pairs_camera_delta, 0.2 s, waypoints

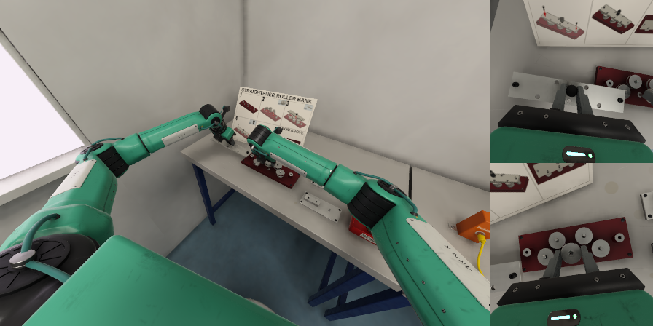R 111 -6 754, 28 39 88, 80 41 -44, 39. L -72 -106 819, 30 37 88, 80 41 -44, 21. Base. Camera 578, 0 -73 -68

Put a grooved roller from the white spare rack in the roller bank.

R: position x=+0 y=+2 z=+2 grip=-10 | L: position x=+0 y=+0 z=-1 rotation rx=+0.1 ry=+0.0 rz=+0.0 grip=-20 | base forward=+0 left=+0 turn_left=+0.0
